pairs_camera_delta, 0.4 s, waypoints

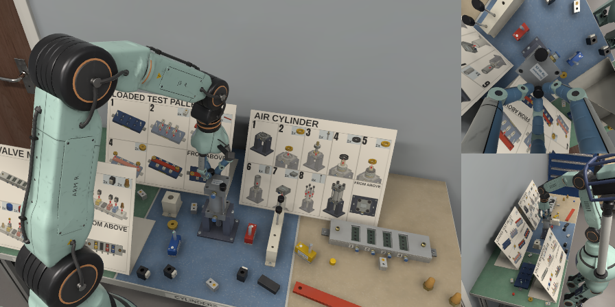R -52 44 1087, 0 75 66, -100 5 -6, 18, tips 0 -16 146, 15 8 146, -15 8 146. Base. Camera 979, 0 -74 -67

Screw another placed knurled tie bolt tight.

position x=+0 y=+0 z=+0 rotation rx=+0.3 ry=-21.5 rz=-19.1 grip=-3 thumb thumb_x=+0 thumb_y=+0 thumb_z=+0 index index_x=+1 index_y=+1 index_z=+1 middle middle_x=+4 middle_y=-2 middle_z=+0 | base forward=+0 left=+0 turn_left=+0.0
